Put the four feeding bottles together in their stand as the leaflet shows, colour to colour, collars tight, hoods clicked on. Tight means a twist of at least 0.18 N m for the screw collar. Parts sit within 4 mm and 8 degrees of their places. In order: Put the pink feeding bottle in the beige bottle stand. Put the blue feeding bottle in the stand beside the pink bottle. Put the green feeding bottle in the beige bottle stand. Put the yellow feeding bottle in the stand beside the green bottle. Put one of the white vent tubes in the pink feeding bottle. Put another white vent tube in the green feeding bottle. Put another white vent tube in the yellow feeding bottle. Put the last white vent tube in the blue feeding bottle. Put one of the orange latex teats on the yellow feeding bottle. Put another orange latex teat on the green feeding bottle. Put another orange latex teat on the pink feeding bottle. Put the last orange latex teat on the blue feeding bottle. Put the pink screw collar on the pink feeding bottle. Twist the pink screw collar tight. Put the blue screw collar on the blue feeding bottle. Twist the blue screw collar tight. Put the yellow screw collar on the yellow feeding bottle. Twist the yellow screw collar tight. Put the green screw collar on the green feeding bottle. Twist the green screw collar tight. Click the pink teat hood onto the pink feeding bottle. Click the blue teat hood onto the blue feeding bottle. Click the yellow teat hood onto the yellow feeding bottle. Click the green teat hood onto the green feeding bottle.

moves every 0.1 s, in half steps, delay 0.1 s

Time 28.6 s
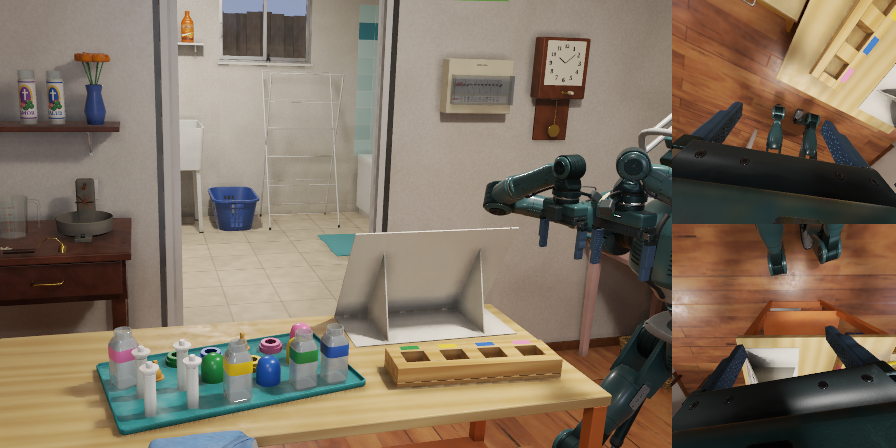C514 R647618682498600499545499411110e620599742 L643605590503600497454504588110e708581569

hold
R500496500 L500496500
R500488500e500488500 L500488500e500488500
R500476500e500474500 L500476500e500474500
R500466500e500464500 L500466500e500464500
R500456500e500458500 L500456500e500458500
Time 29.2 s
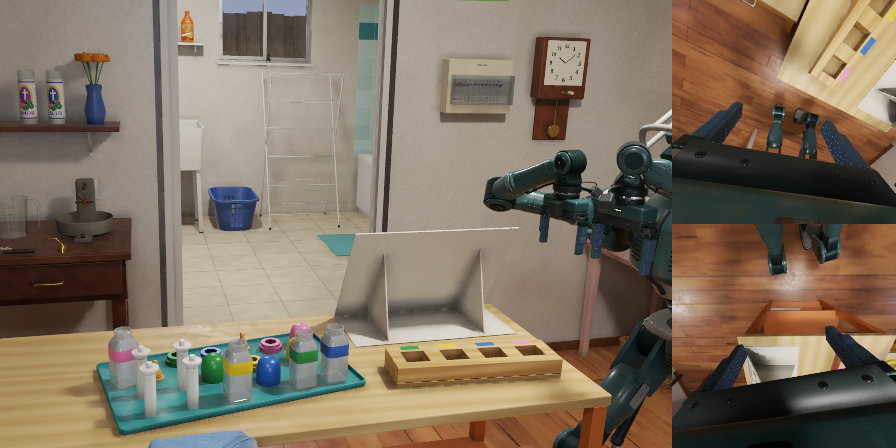C514 R647614682498600499545499411110e620596742 L643601590503600497454504588110e708578569

R500446500e501452497 L500446500e499452503
R500448500e501454497 L500448500e499454503
R500458500e500458500 L500458500e500458500
R500462500e500460500 L500462500e500460500
R500464500e500462500 L500464500e500462500
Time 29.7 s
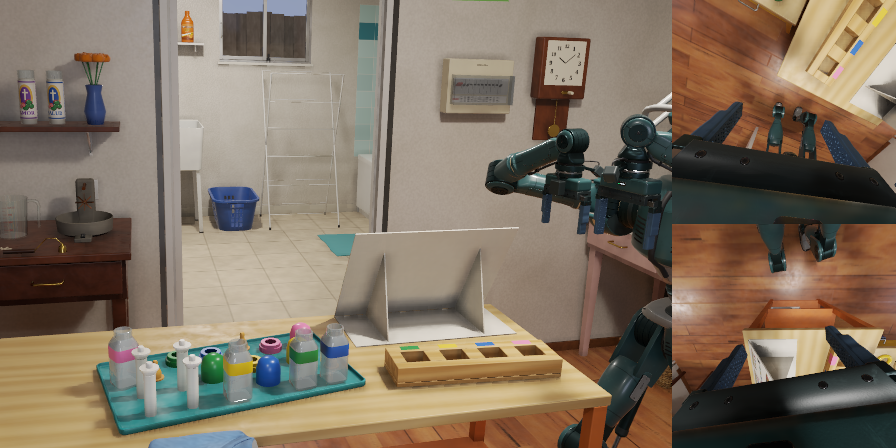C514 R647601682498600499545499411110e620584742 L643588590503600497454504589110e708566570

R500462500e500462500 L500462500e500462500
R500458500e500460500 L500458500e500460500
R500462500e500462500 L500462500e500462500
R500464500e500462500 L500464500e500462500
R500462500e500462500 L500462500e500462500
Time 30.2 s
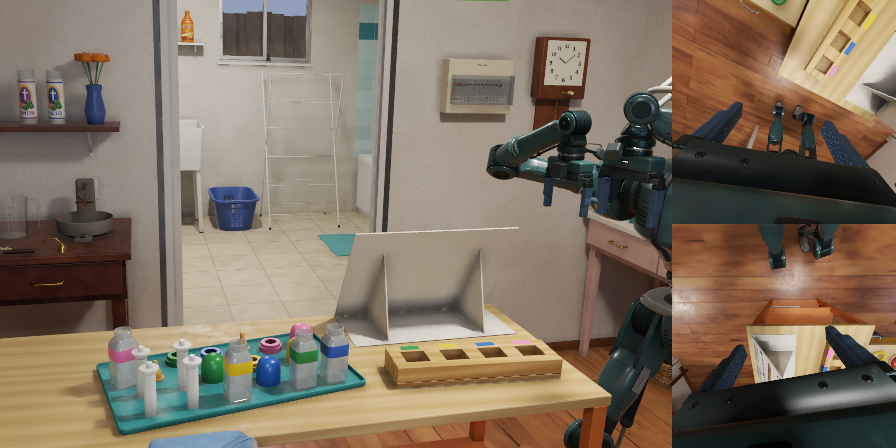C514 R647590682498600499545499411110e620573742 L643577590503600497454504588110e708555570

R500462500e500462500 L500462500e500462500
R500466500e500464500 L500464500e499464498
R500462500e500460500 L500462500e500460500
R500460500e500460500 L500462500e500460500
R500464500e500462500 L500464500e499462498
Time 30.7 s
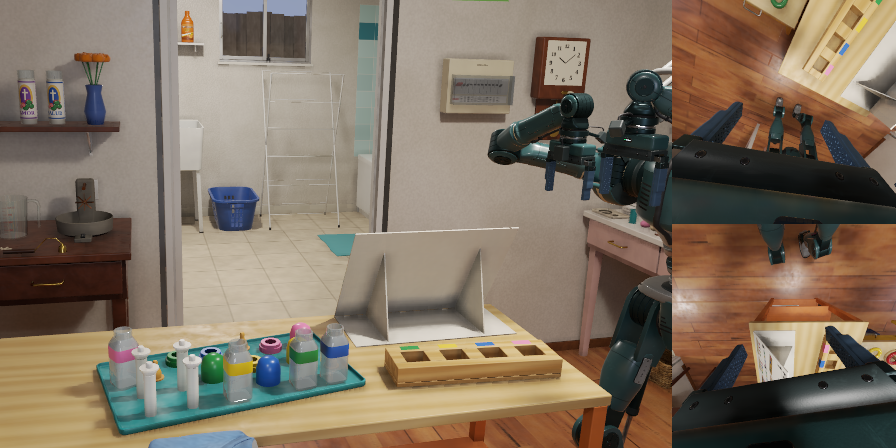C514 R647579682498600499545499411110e620562742 L643566590503600497454504588110e708545570

R500472500e499466503 L500472500e502466495
R500484500e499478503 L500482500e503478497
R500494500
hold
hold
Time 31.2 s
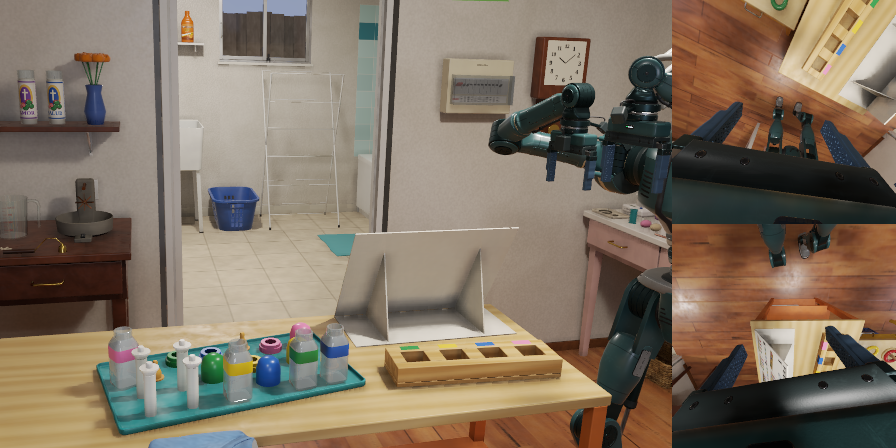C514 R647574682499600499545499411110e620555742 L643561590503600497454504588110e708538569

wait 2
B500499501
B499498502
B499496504
B498494506
B498492507
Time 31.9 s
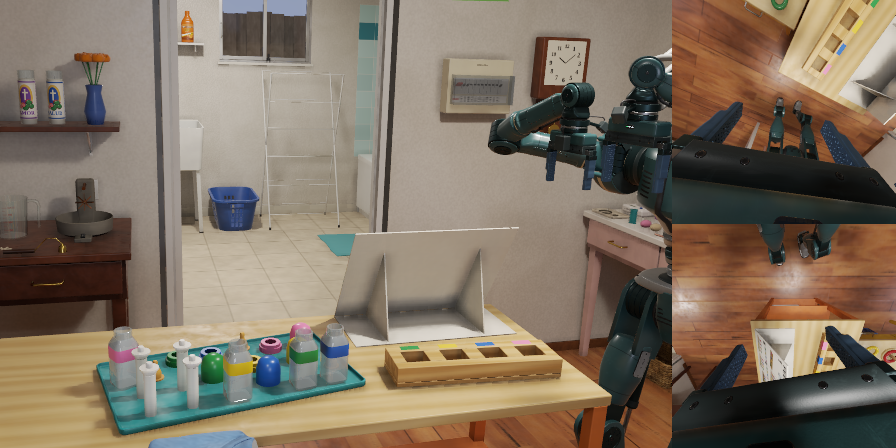C514 R647574683498600499546499411110e619555742 L643561590503600497453504588110e709538570

B497491508
B497490510
B497489512
B496487513
B496486514
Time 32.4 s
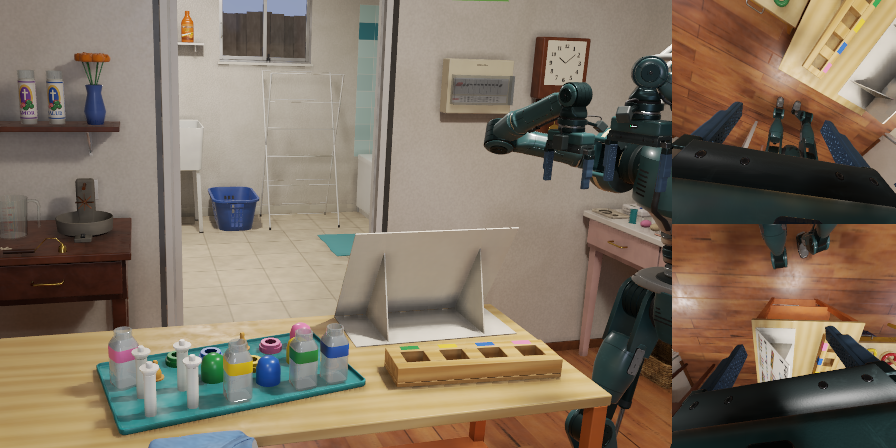C514 R646574685499600499549499413110e616555743 L646561592503600497450504586110e712538574

B495484515
B495482517
B494481518
B494480520
B494479521
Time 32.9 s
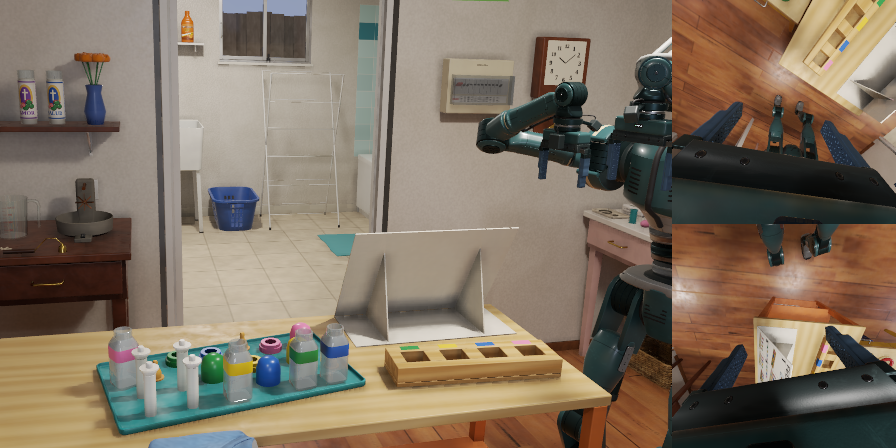C514 R644574689499600498554499416110e611555746 L650561596504600497445504583110e717538583

B494477522
B493476524
B493475525
B493474525
B492472527
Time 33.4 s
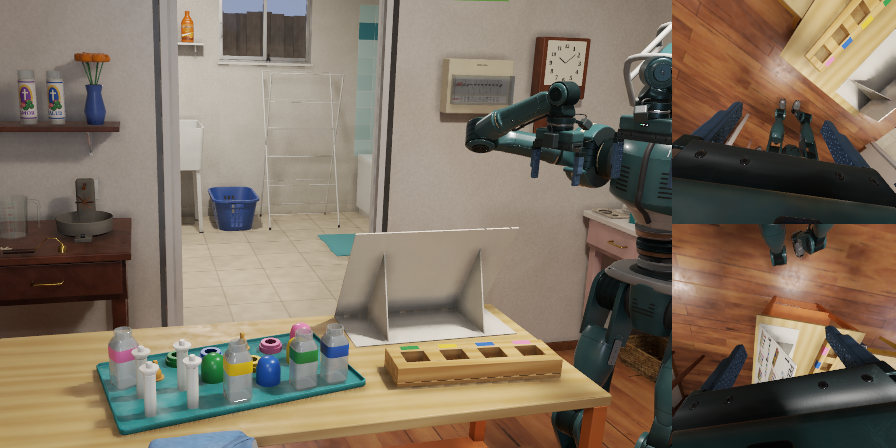C514 R641574694499600498562499421110e603555747 L655561602504600498438504578110e723538595

B492471528
B491470529
B491469530
B491468531
B491467532
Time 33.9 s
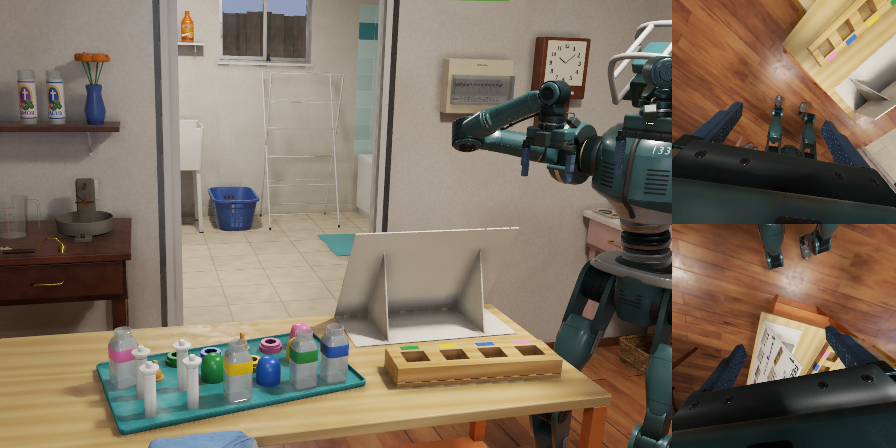C514 R637574700499600498570499429110e593555749 L661561611504600498429504571110e729538611

B491466533
B491465534
B491465534
B490464535
B490463536
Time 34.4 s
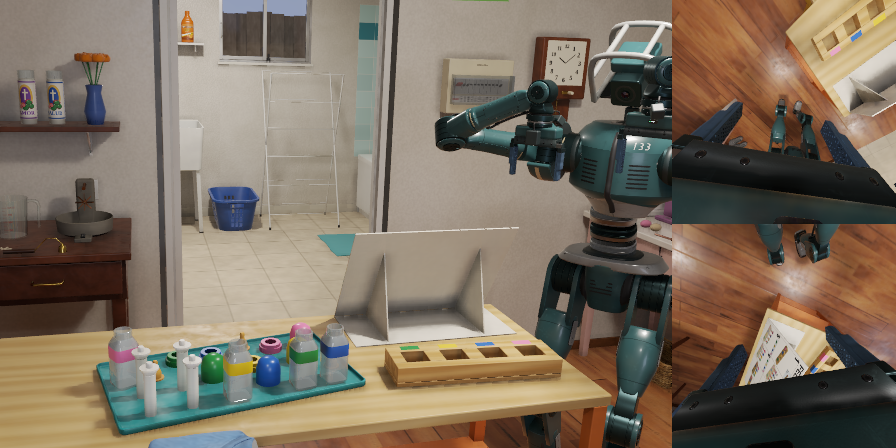C514 R631574707499600498579499438110e581555750 L666561621504600499421504561110e734538630

B490463536
B489462537
B489462537
B489461539
B490460539
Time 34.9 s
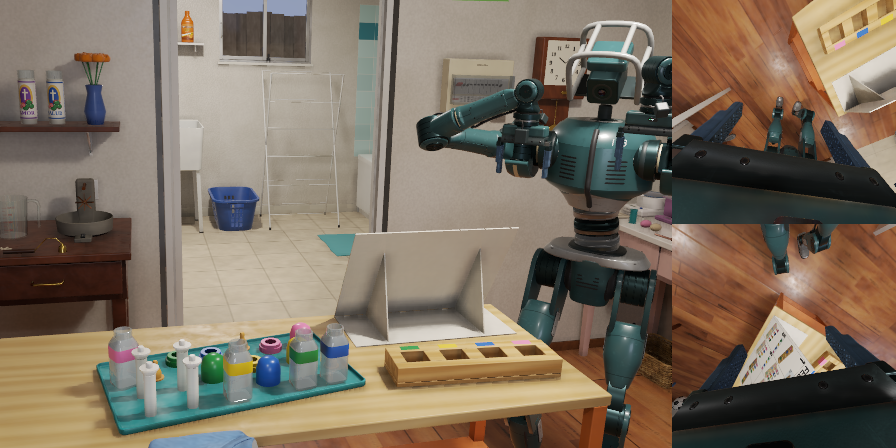C514 R624574713499600498586499450110e568555749 L670561633504600499413504549110e736538651

B490460538
B489460538
B489460540
B489460540
B489459539
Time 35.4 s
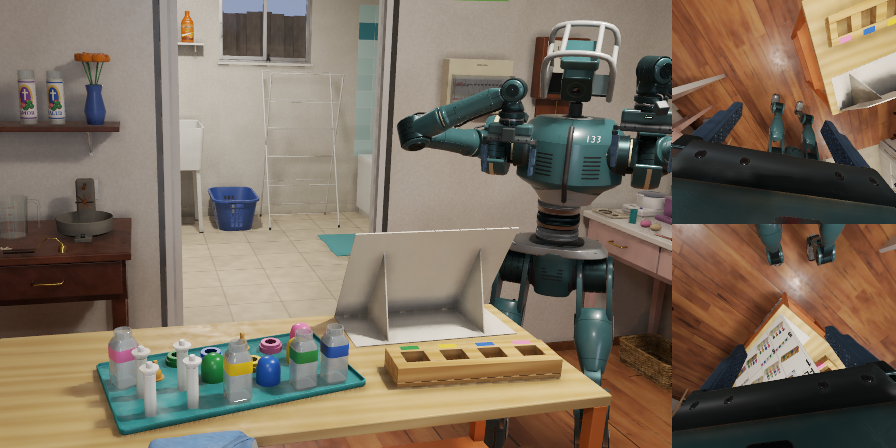C514 R615574719500600498593499463110e555555745 L673561647504600500407504536110e735538674

B489459539
B489459540
B489459540
B489459540
B489459539
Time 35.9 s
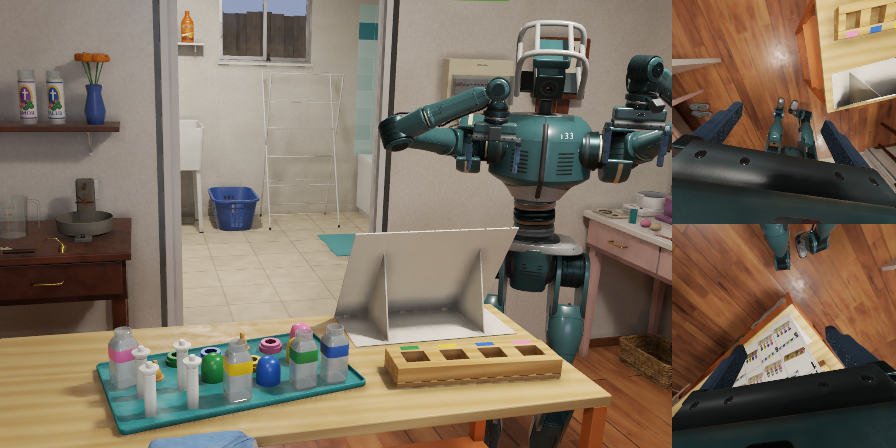C514 R605574723500600498598499478110e541555740 L674561661504600500402504521110e731538698

B489460539
B489460539
B489461539
B489460539
B490461537
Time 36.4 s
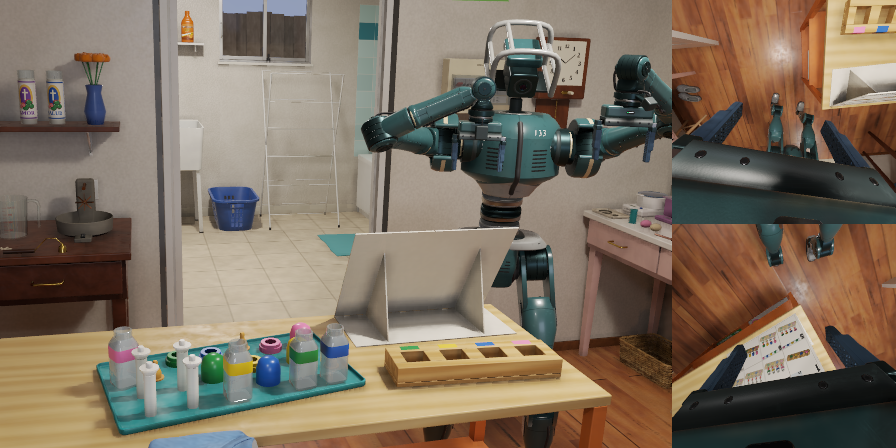C514 R595574725500600498600499493110e530555733 L672561675504600501400504506110e723538720

B490462537
B490463537
B490463536
B490463535
B490464535
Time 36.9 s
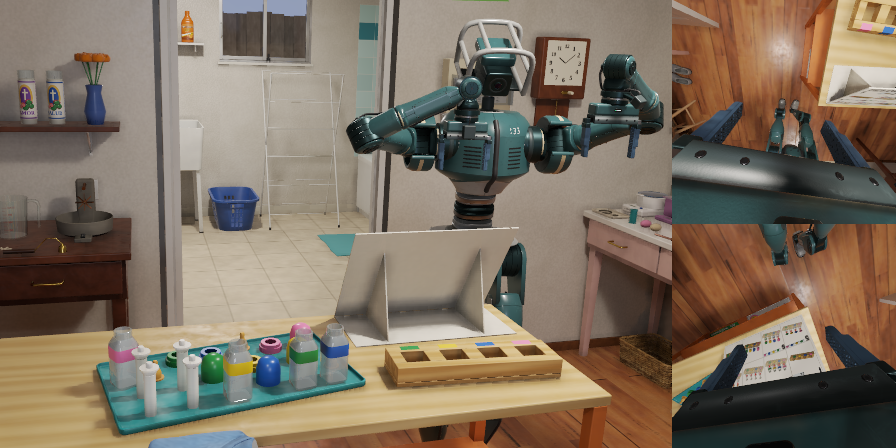C514 R585574726501600498600500508110e519555724 L669561687504600502400504491110e713538739

B490465534
B490466533
B491467532
B491468532
B491468531
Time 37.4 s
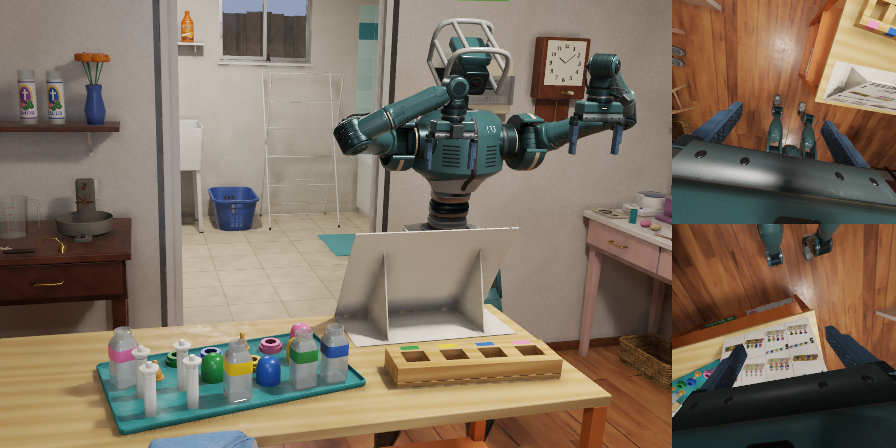C514 R576574726501600498598499520110e511555716 L664561698504600502402504479110e701538755

B492469529
B492471528
B492473527
B493473526
B493474525
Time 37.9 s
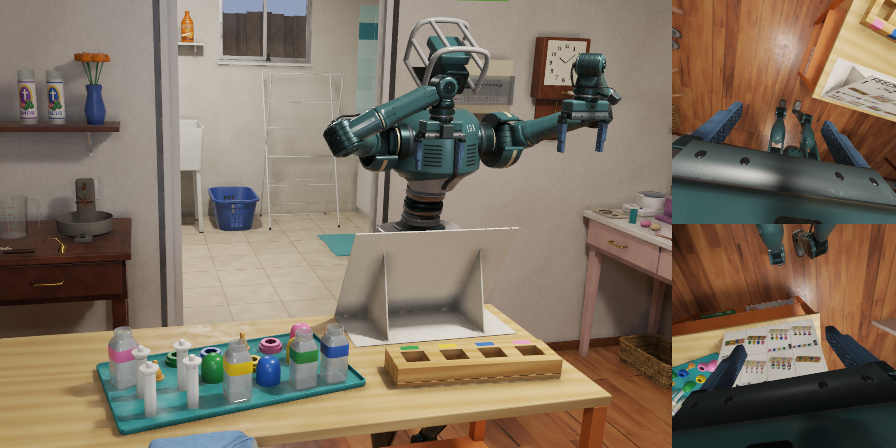C514 R568574725501600498595499531110e505555707 L659561707504600503405504468110e689538768

B493476524
B493477523
B494478522
B494479520
B494481519
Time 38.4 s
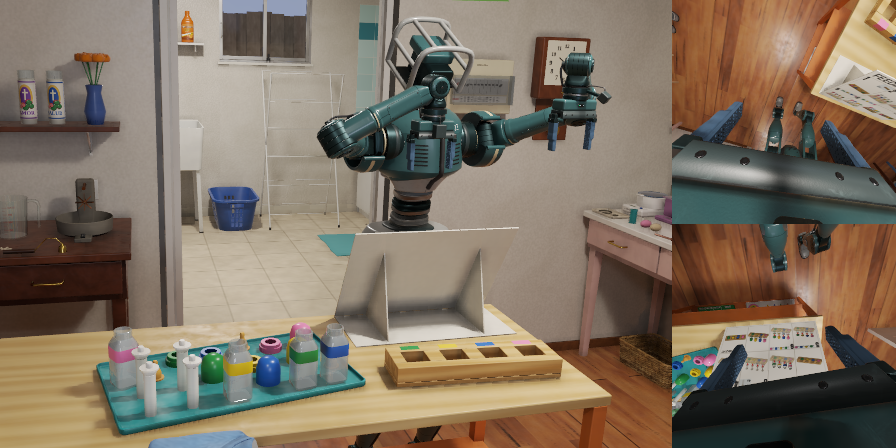C514 R562574723501600498592499540110e501555700 L655561714503600503409504459110e679538778

B495482517
B495483516
B495485515
B496487514
B497488512
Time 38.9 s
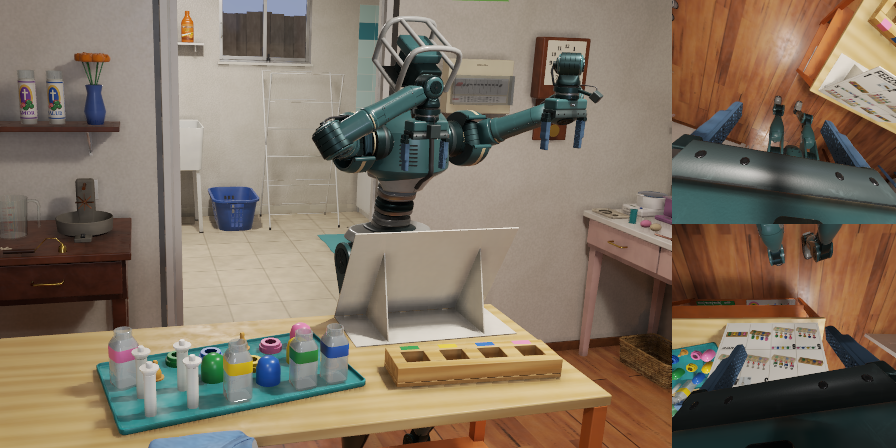C514 R558574722501600499589499546110e498555694 L650561718503600503412504453110e671538784

B497489510
B497491509
B498492507
B498494506
B498496504
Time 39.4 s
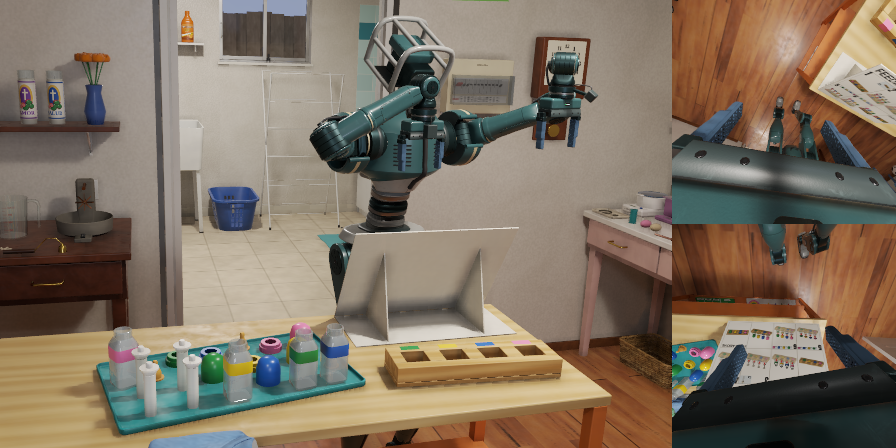C514 R555574721502600499587499549110e497555691 L648561721503600503414504450110e666538787

B499497503
hold
hold
hold
hold
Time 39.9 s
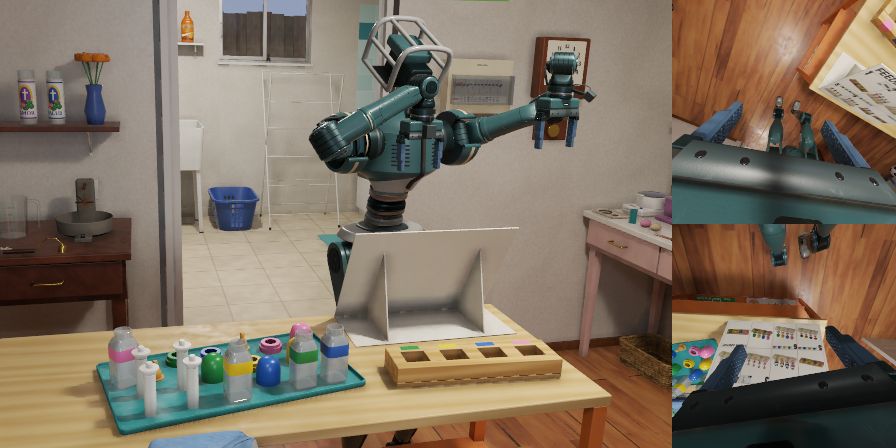C514 R555574720502600499587499550110e497555690 L648561721503600504414504449110e665538788

hold
hold
hold
B499498503
B497495508
B495491513
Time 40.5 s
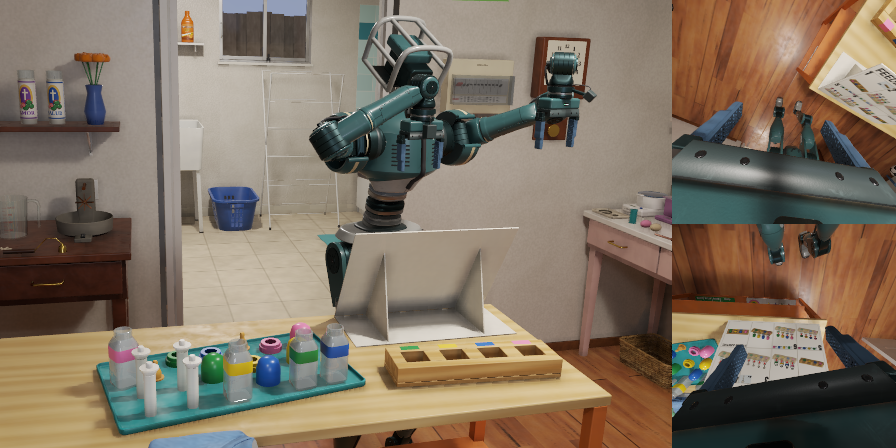C514 R555574721501600499586499550110e497555690 L648561722503600504414504449110e664538788

B493487517
B492483522
B490480527
B488477532
B487474536
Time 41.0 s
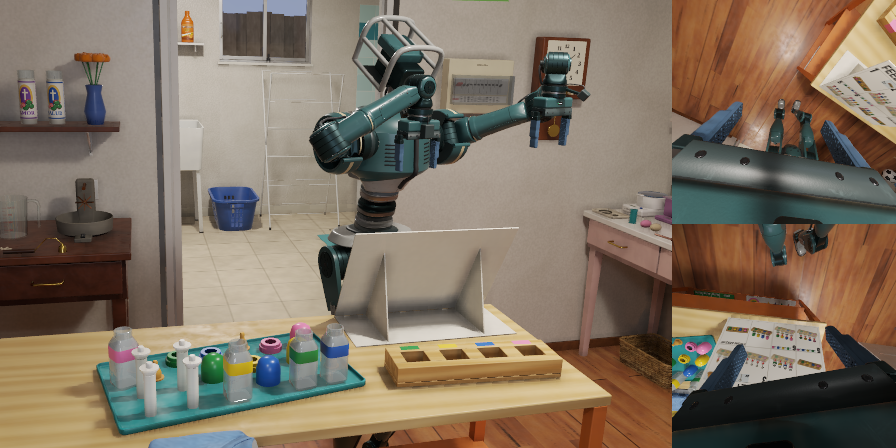C514 R553574721502600499582499557110e497555686 L645561729503600504418504443110e657538796

B486472539
B485469542
B484467545
B483465548
B483464550
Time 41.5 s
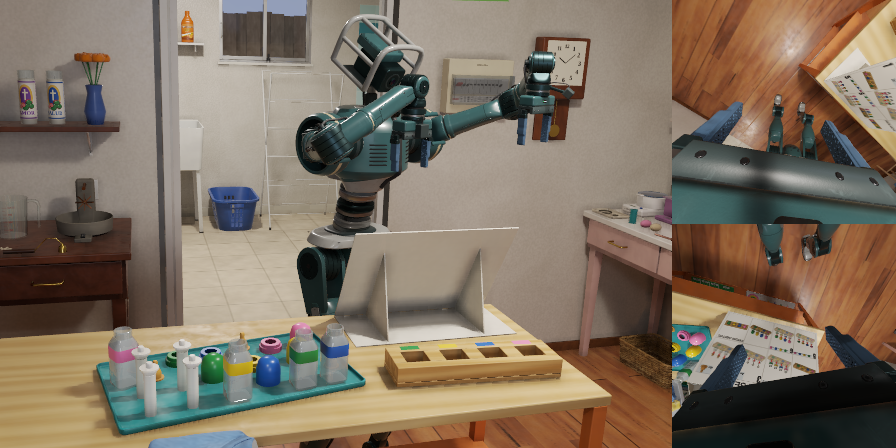C514 R548574721502600499573499569110e498555678 L638561743502600504428504431110e639538811

B482462551
B482461552
B482462553
B481462553
B481461553
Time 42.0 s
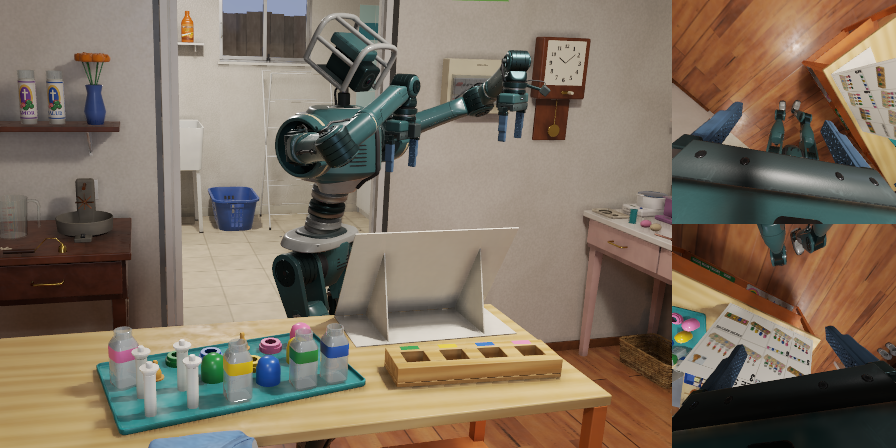C514 R542574719502600499558499582110e502555667 L625561759501600504443504418110e614538826

B482462552
B483463551
B483464549
B483466547
B484468544
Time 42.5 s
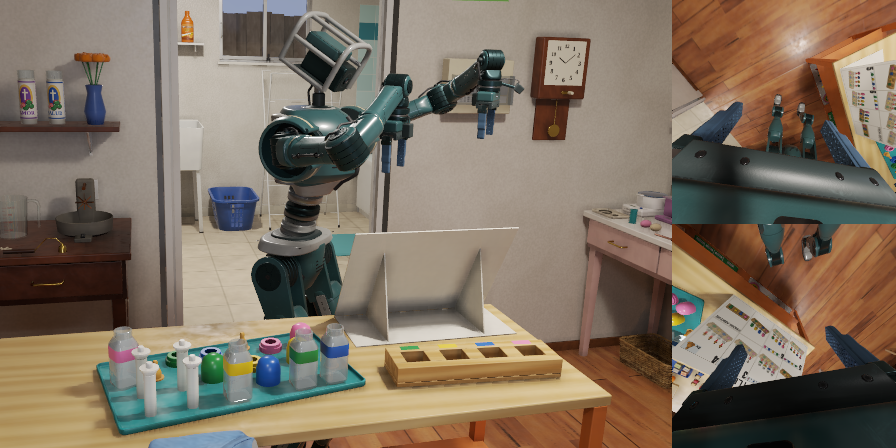C514 R537574717502600500540499592110e507555658 L611561772500600504461504408110e585538836

B485470540
B487473537
B488476534
B489479530
B491482525
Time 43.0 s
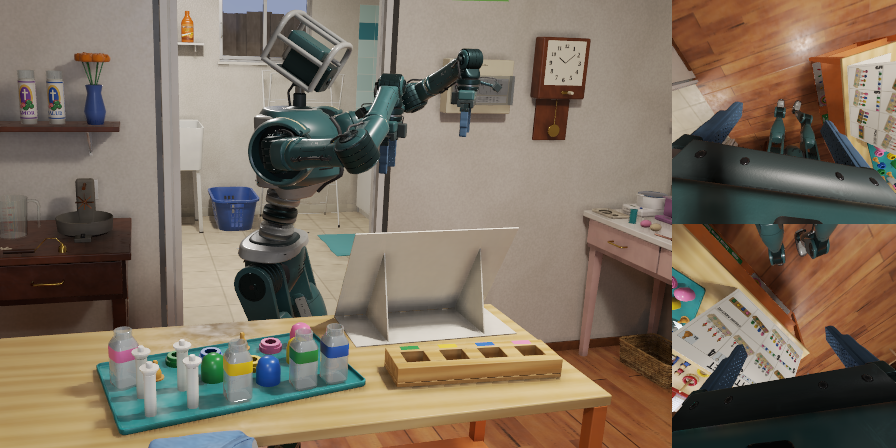C514 R533574714502600500526499597110e513555651 L597561780500600505475504403110e563538839

B493485520
B494489515
B496493511
B498496506
hold
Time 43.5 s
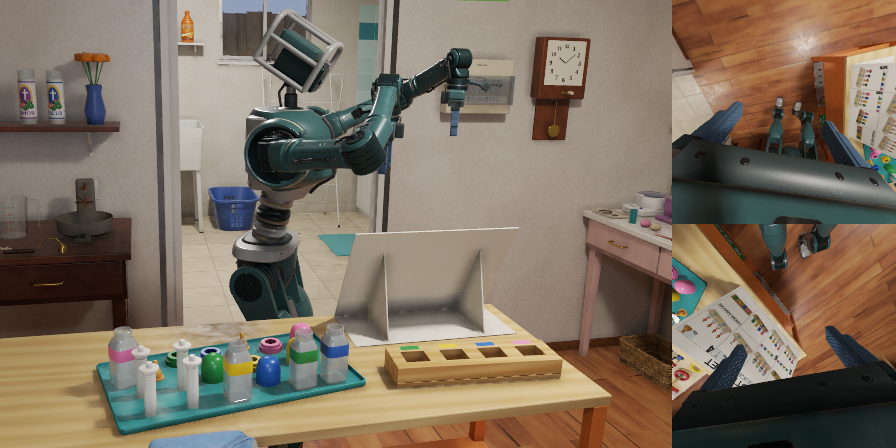C514 R531574712502600500519499598110e516555649 L591561783499600505482504402110e552538839

hold
hold
hold
R510504480500514500460e480494484
R521510452500532500460e456486465
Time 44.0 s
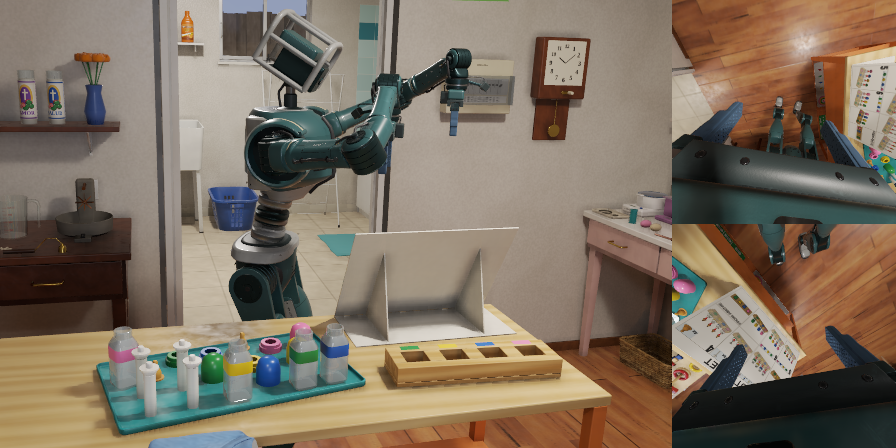C514 R531574712502600500518499598110e516555648 L591561783499600505483504402110e552538839

R532514423500548500461e432478450
R538518402499562498500e414470448
R534520386499570498500e404476451
R526518374500574500500e413496458
R518518371500574500500e426518464
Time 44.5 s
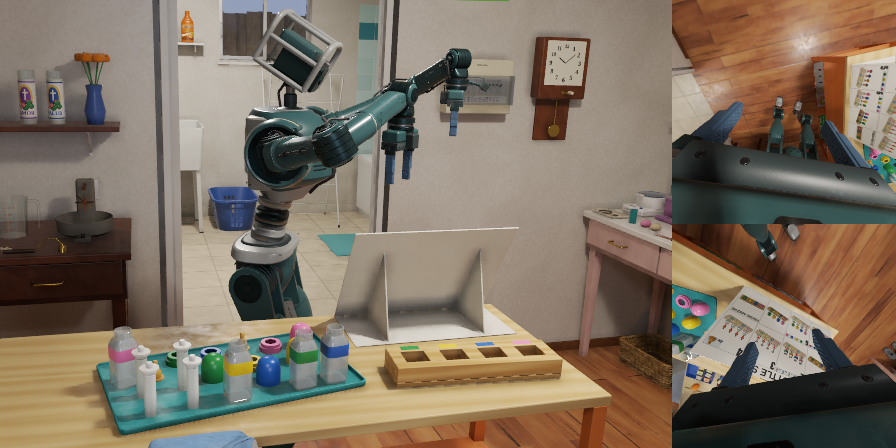C514 R539579692502600499563500578071e496550636 L591561783499600505483504402110e552538839

R513520366499574498500e433526471
R502520361497572499500e434528474
R492520361498572501500
R480520363500570500500
R470520371500566500500
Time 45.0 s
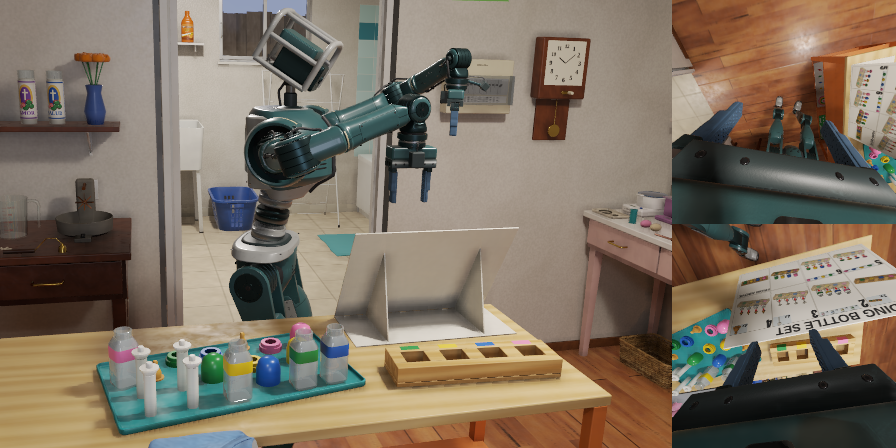C514 R542584656501600498598499519068e477556628 L591561783499600504483504402110e552537840

R454524376498564501500
R438528384498562501500
R424534397498560501500
R413538410497556499500
R406538414497554499500e419532509
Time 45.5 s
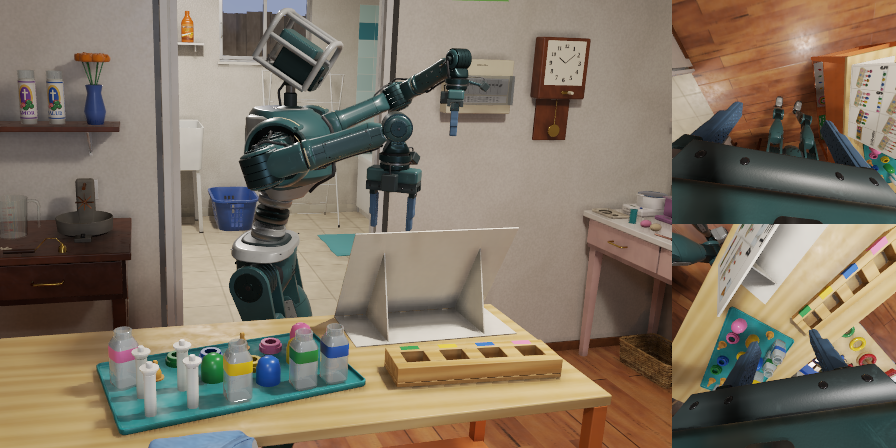C514 R529591624500600499591500459068e458563627 L591561783499600504483504402110e552537840

R403536415498556501500e424532514
R396532422501556502500e430528518
R389530426500556500500
R382530435500556500500e423508529
R376530444500558500500e419486535
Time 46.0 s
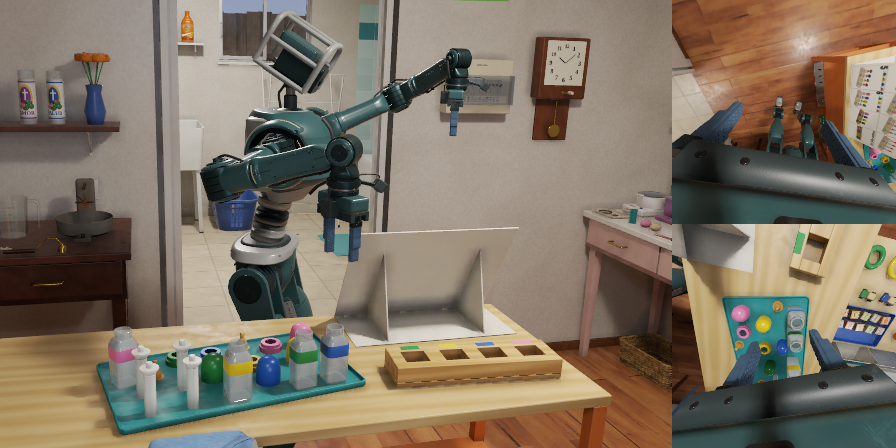C514 R502601601499600499557499418068e436571631 L591561783499600505483504402110e552538839

R376526454498558501500e422480538
R374522460499556503500e435492538
R371518465500558500500e440502540
R368516468500558500500e446504540
R365516471498560501500e454506537
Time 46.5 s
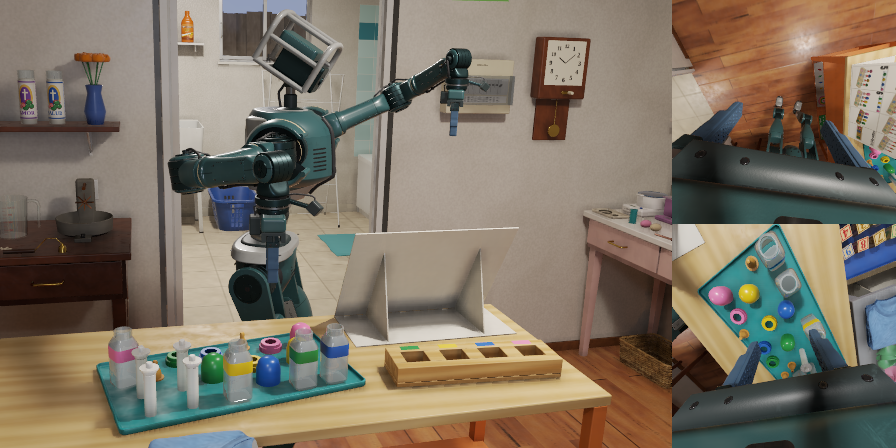C514 R468608587499600500505500400068e417569642 L591561783499600505483504402110e552538839

R367514472498560501500e463504532
R369514478500560500500e468502530
R368510485501560502500e473500526
R365508490501562502500e478500522
R368508493500562500500e483498519
